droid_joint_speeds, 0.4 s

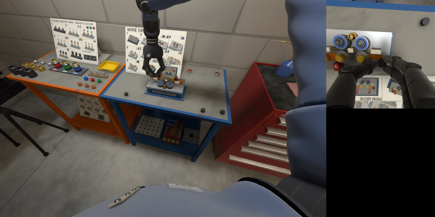R joints 120 16 -118 98 -67 26 100, 772 0 105, 0 0 -100, 34 94 0, 11, tips 0 -17 175, 15 16 177, -15 16 178. Torso joints 605. Base. Camera 133 -9 535, 63 -4 -77, -7 -100 0

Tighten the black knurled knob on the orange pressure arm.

[-0.08, 0.02, 0.13, -0.03, -0.15, -0.05, 1.03, 1.00, 0.000, 0.007, -0.002, 0.000, -0.004, -0.003, 0.000, -0.004, -0.002, -0.001, 0.000, 0.000, 0.000]
